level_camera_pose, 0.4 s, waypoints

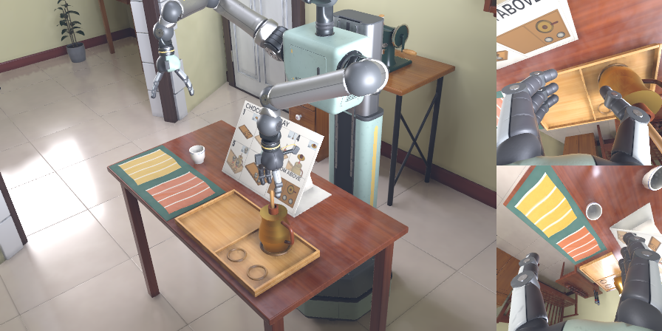R -357 804 1842, 1 98 -18, 100 0 9, 126, tips 0 -75 145, 23 74 147, 0 74 147, -23 74 147. L 8 963 1389, 0 100 1, 28 1 -96, 66, tips 0 42 145, 23 -41 146, 0 -41 147, -23 -41 146. Base. Camera 1883, -4 53 84, 100 8 0
R411701710501598482600500509126t500500500i500500500m500500500r500500500 L502741597500600501528501404066t500500500i500500500m500500500r500500500 B500500500

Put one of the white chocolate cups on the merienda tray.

R411701710501598483600500509126 L496746606500600502526502403081t500509500i500492500m500491500r500492500 B500500501
